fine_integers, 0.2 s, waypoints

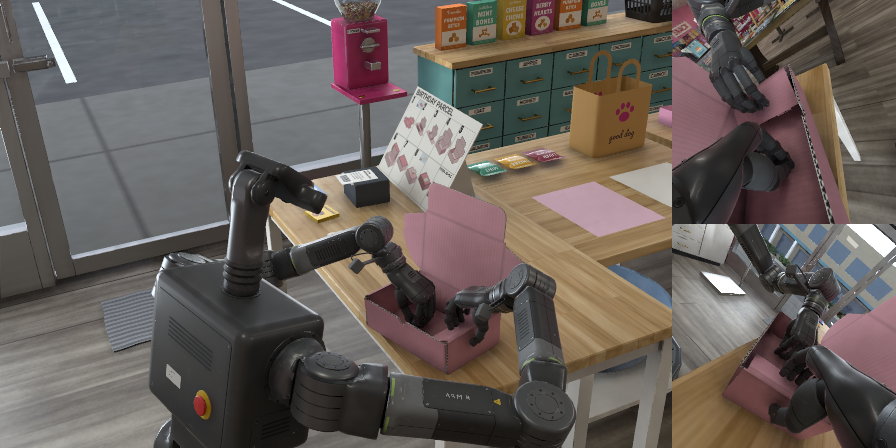R 530 -105 823, 0 21 -98, 0 98 21, 43, tips 16 20 124, 21 78 125, 4 79 125, -12 80 122, -27 81 109. L 522 34 776, 0 -1 -100, -25 97 -1, 0, tips 13 -46 122, 21 -48 125, 5 -49 125, -12 -51 122, -28 -53 109. Base. Camera -462 -968 1738, 55 71 -45, 77 -63 -5
52950,-10513,82269,-1,-31229,-3396,4340,1556,2012,12365,2085,7761,12502,390,7942,12489,-1246,7958,12166,-2738,8102,10934,52157,3431,77649,-3897,31141,-199,0,1291,-4603,12225,2078,-4826,12475,464,-4912,12453,-1248,-5132,12184,-2788,-5300,10904,0,0,0

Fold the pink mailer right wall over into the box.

53005,-11077,80069,-8,-31344,-1218,3501,1539,2507,12370,2084,7479,12490,393,7500,12453,-1244,7250,12167,-2750,7427,10933,52075,3583,76266,-3830,31193,18,92,1915,-7300,10722,1896,-3193,11676,498,-4100,12001,-1248,-5201,12183,-2789,-5323,10904,-10,-16,9
